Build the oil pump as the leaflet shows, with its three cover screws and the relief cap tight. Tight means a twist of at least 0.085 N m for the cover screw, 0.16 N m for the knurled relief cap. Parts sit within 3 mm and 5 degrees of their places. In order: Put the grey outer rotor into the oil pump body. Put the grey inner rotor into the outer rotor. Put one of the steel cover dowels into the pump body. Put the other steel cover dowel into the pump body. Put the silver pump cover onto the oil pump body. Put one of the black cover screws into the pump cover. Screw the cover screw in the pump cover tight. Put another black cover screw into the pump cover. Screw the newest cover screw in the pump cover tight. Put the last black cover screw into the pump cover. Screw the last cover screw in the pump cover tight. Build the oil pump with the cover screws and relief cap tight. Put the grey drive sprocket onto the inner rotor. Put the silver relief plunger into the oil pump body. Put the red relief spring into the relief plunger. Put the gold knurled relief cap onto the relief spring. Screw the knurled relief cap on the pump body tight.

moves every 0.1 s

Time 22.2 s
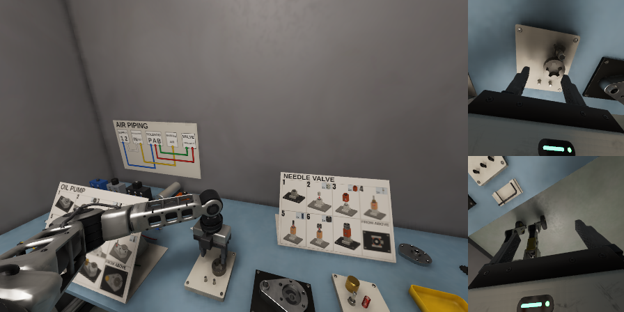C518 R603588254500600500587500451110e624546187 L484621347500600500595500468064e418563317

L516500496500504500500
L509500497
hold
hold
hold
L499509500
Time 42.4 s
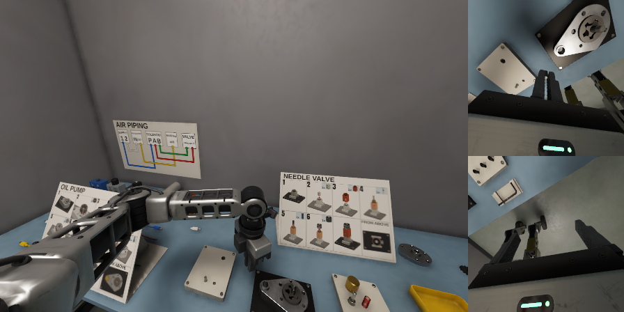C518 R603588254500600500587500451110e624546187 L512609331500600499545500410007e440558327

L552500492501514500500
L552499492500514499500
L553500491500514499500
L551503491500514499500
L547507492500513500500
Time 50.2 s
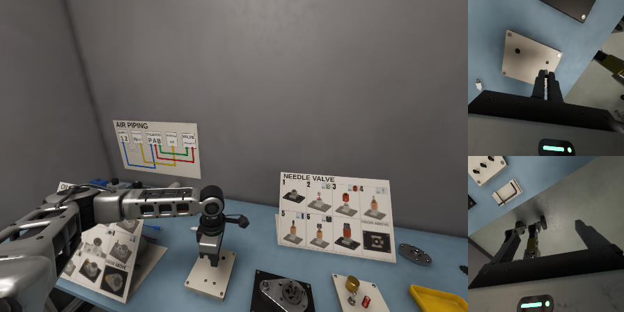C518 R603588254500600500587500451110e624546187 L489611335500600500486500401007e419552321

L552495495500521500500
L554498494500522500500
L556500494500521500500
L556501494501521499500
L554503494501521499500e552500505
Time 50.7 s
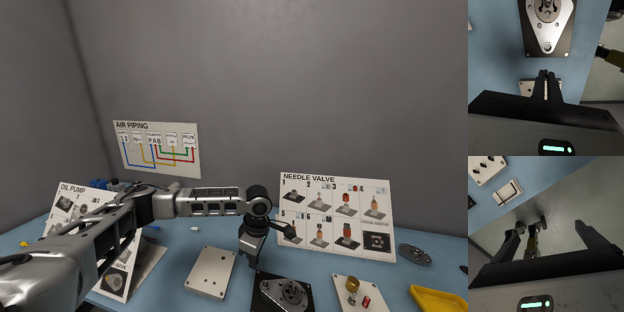C518 R603588254500600500587500451110e624546187 L518609333499600500449499414007e446556329

L550506495500520499500
L539516496500515499500
L525527498500510499500
L511529499
L502523500500502500500
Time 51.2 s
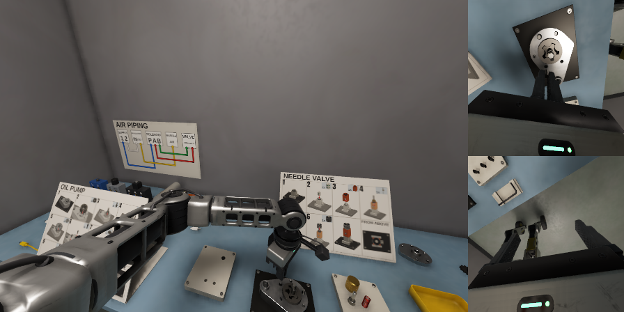C518 R603587254500600500587500451110e624546187 L536619331500600499430499429007e464559328

L499512500
hold
hold
hold
L500501501
hold
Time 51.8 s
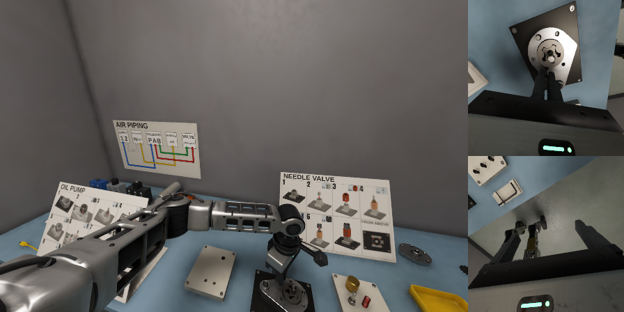C518 R603587254500600500587500451110e624546187 L535622331500600500429499429007e464561327

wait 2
L500501500
L500503500
L500504500
L500504500
L499505500
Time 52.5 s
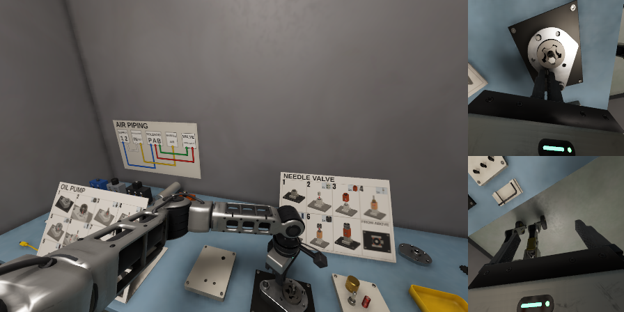C518 R603587254500600500587500451110e624546187 L536624331500600499429499429007e464561327

L499507500
L500508500
L500506500
hold
hold
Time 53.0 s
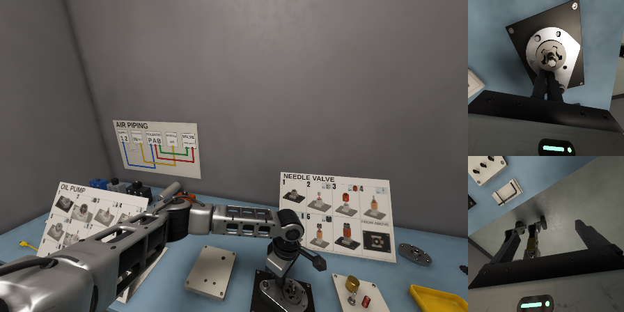C518 R603587254500600500587500451110e624546187 L536626331500600500429499429007e464563326

hold
L500501500500500500514
L500501500500500500510
hold
hold
L500495500
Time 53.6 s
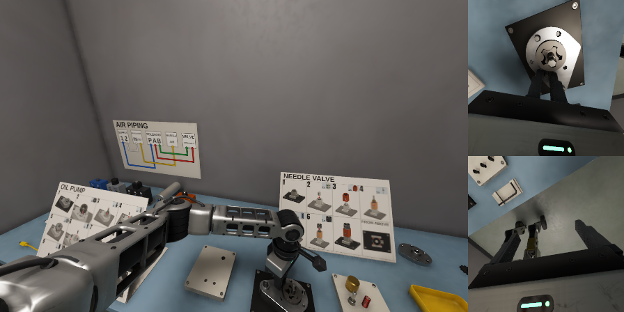C518 R603587254500600500587500451110e624546187 L535626331500600499429499429017e464563326

L500486500
L499473501
L499461500
L500454500
L500453500e500476506
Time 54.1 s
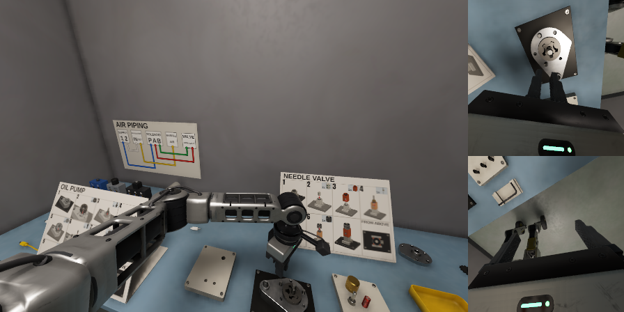C518 R603587254500600500587500451110e624546187 L535611331500600500429500429017e463556329

L500460500
L500470500
L500483500500500500500
L501493500
L500499500
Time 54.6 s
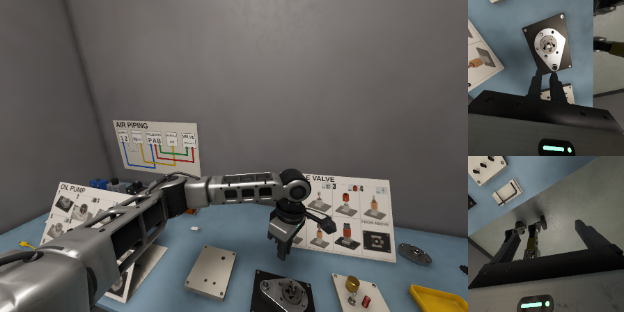C518 R603587254500600500587500451110e624546187 L535597331500600500429500429017e463549330

hold
hold
B501500496
B504500484
B508500467
L502500500 B512499451
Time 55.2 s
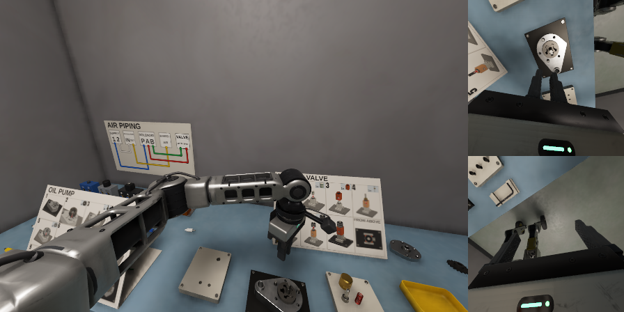C518 R603587254500600500587500451110e624546185 L535597331500600500429500429017e466549331

R501500499 B515499440
B517499434
B517499432
L500500500 B516499436
B514499444
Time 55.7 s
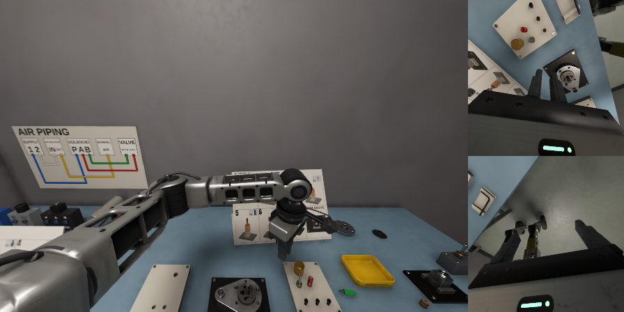C518 R603587254500600500587500451110e624546186 L535597331500600500429500429017e464549330

B510500458
B506500474
R499500500
R499500501 L498500500 B500500498
B500500499
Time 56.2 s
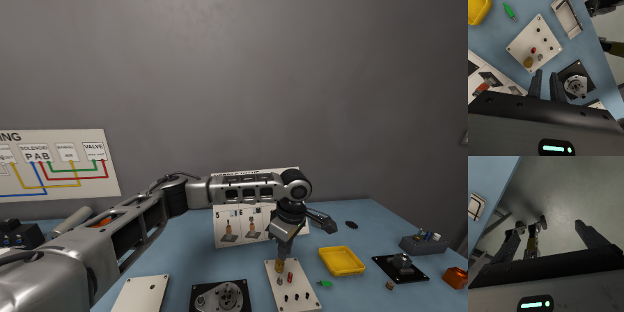C518 R603587254500600500587500451110e624546187 L535597331500600500429500429017e464549330

B501500496
B502500494
B502500493
R500500500 B502500491
B503500490
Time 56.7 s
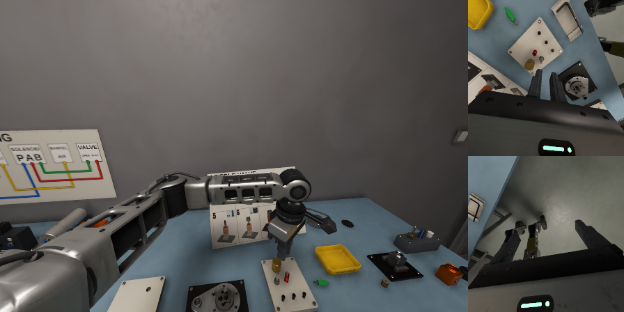C518 R603587254500600500587500451110e624546187 L535597331500600500429500429017e463549330

B503500489
B503500488
B503500486
B504500485
B504500485
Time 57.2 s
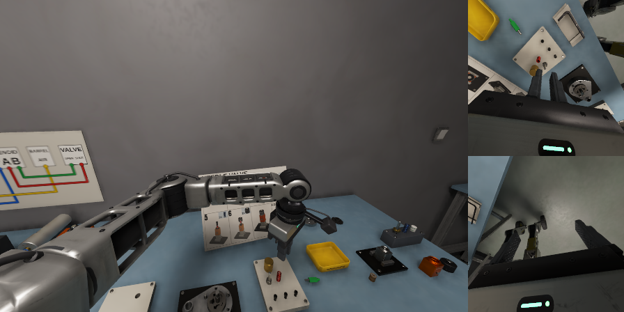C518 R603587254500600500587500451110e624546186 L535597331500600500429500429017e464549330

B504500484
B504500483
B504500483
B504500483
B505500482
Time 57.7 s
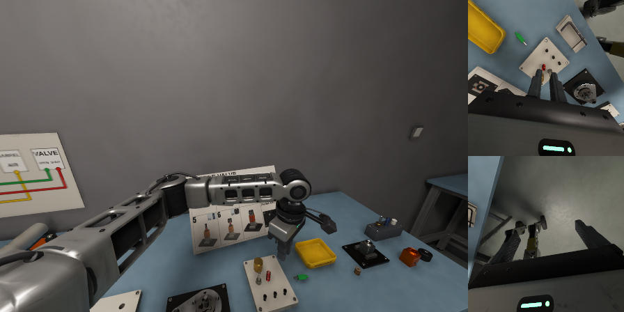C518 R603587254500600500587500451110e624546187 L535597331500600500429500429017e463549330

B505500482
B504500482
B504500482
B504500482
B504500483
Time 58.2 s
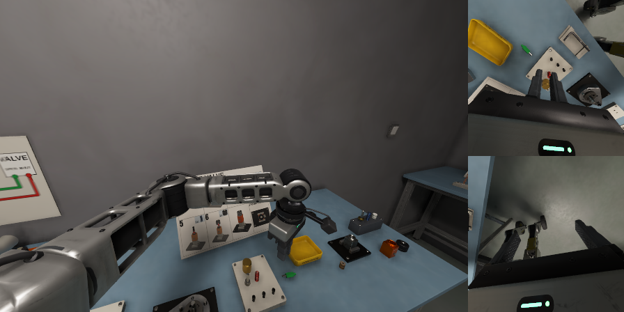C518 R603587254500600500587500451110e624546187 L535597331500600500429500429017e464549330

B504500484
B504500485
B504500485
B504500486
B503500487
